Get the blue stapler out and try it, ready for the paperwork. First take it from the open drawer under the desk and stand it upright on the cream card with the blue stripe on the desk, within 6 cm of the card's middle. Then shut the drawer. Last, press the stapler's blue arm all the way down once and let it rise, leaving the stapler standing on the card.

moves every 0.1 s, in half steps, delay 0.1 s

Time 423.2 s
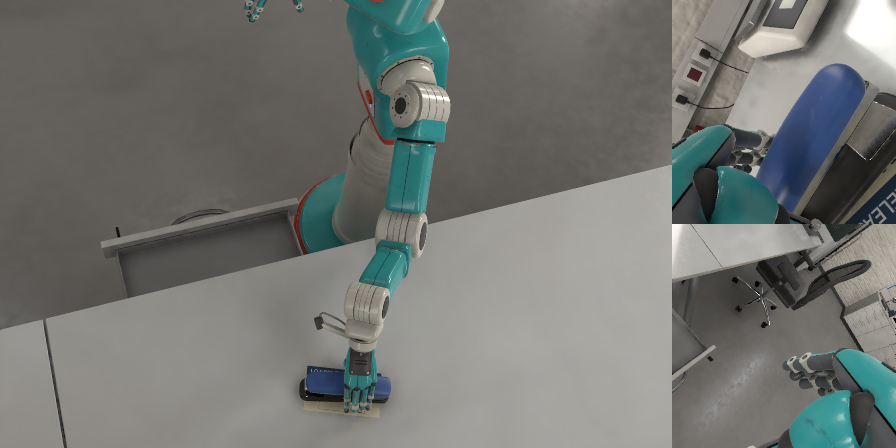C562 R501722455500600500406500467063t510492581i514569582m503570583r492570580l481569568e511717505 L542800332503599486503513599062t510505582i514433583m503433583r492433580l481433569e563788399

L499464511
L500436515
L499418513
L499416511
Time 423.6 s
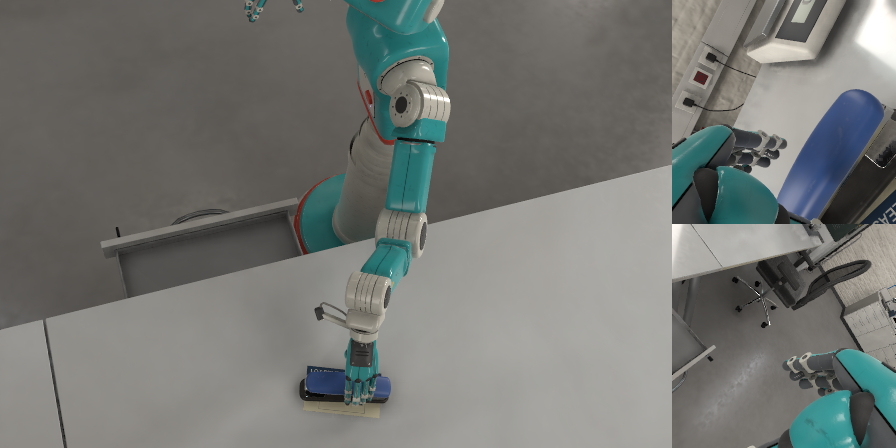C562 R501722455500600500406500467063t510492581i514569582m503570583r492570580l481569568e511717505 L542787334503599486503514599062t510505582i514433583m502433583r492433580l481433569e562784397

L500446508
L502480506
hold
hold
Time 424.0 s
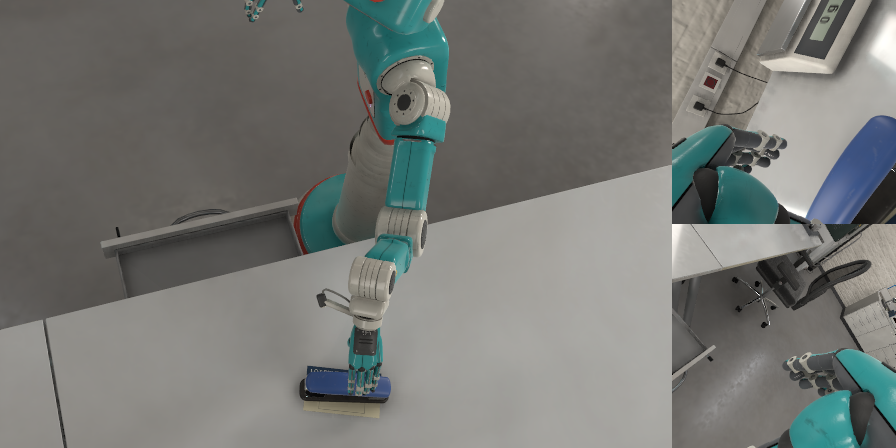C562 R501722455500600500406500467063t510492581i514569582m503570583r492570580l481569568e511717505 L542782334503599486503513599062t510505582i514433583m502433583r492433580l481433569e562780396

L470502527499508498500t500488500i500511500m500512500r500512500l500507503
L440506552500516494500
L421510566502522491500t500490499i500509499m500511499r500511500l500507503
L414512572502522493500t500491499i500508499m500512499r500511500l500514501
